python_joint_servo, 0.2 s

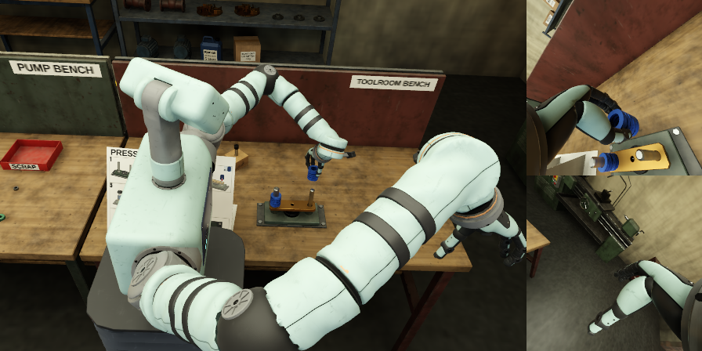R joints 136 70 -99 81 -103 96 -172, 507 -241 616, 0 0 -100, 100 0 0, 81, tips 13 -10 103, 18 89 104, 3 90 105. L joints 75 79 -92 108 -148 122 -65, 386 432 189, 0 1 -100, 37 -93 -1, 31, tips 13 -13 104, 19 -57 106, 4 -58 105. Torso joints 350. Base. Camera 176 -603 1083, 3 74 -67, 100 0 4
right.servo_j([2.369, 1.225, -1.729, 1.407, -1.796, 1.669, -3.004])
right.gripper.move(0.081)
right.move_thumb(0.013, -0.010, 0.103)
right.move_index(0.018, 0.089, 0.104)
right.move_middle(0.003, 0.090, 0.105)
left.servo_j([1.303, 1.387, -1.597, 1.880, -2.576, 2.131, -1.130])
left.gripper.move(0.031)
left.move_thumb(0.013, -0.013, 0.104)
left.move_index(0.019, -0.057, 0.106)
left.move_middle(0.004, -0.058, 0.105)
torso.move(0.350)
base.move(0.000, 0.000, 0.000)

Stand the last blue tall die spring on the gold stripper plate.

right.servo_j([2.369, 1.227, -1.729, 1.409, -1.796, 1.669, -3.003])
left.servo_j([1.313, 1.332, -1.590, 1.892, -2.561, 2.187, -1.066])
left.gripper.move(0.017)
left.move_thumb(0.015, -0.031, 0.101)
left.move_index(0.017, -0.045, 0.102)
left.move_middle(0.004, -0.051, 0.103)
